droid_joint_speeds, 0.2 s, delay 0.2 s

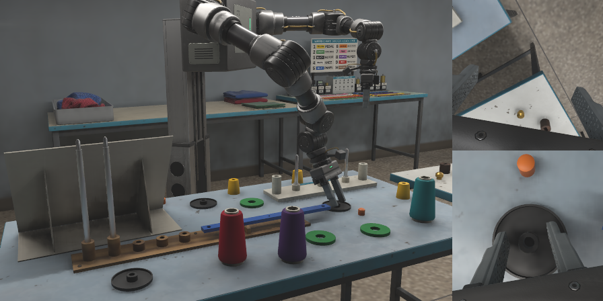R joints 67 25 -125 86 -36 -44 -15, 524 -262 23, 43 -15 -89, -32 -95 0, 45. L joints 91 31 -102 85 -78 2 144, 573 263 273, 0 0 -100, 0 100 0, 110. Torso joints 880. Camera 649 -1589 485, -34 91 -22, 94 35 -2

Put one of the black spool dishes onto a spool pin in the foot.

[-0.02, -0.01, 0.00, -0.04, 0.03, 0.01, -0.02, 0.59, 0.00, 0.00, 0.00, 0.00, 0.00, 0.00, 0.00, 0.00, 0.000]
